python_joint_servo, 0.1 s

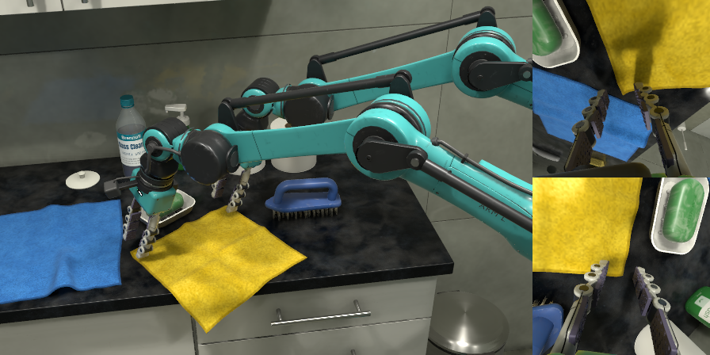R joints -17 69 112 4 71 -63, 810 82 38, 29 16 -94, 94 -20 26, 40. L joints 7 71 110 -6 70 -109, 854 301 38, 32 14 -94, -93 25 -28, 40. Torso joints 229. Camera -4 966 845, 52 -66 -54, -79 -61 -3
right.servo_j([-0.303, 1.203, 1.951, 0.065, 1.232, -1.095])
right.gripper.move(0.040)
left.servo_j([0.118, 1.240, 1.915, -0.106, 1.221, -1.903])
left.gripper.move(0.040)
torso.move(0.229)

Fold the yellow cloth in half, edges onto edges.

right.servo_j([-0.306, 1.144, 1.918, 0.049, 1.202, -1.094])
left.servo_j([0.121, 1.180, 1.899, -0.082, 1.149, -1.909])
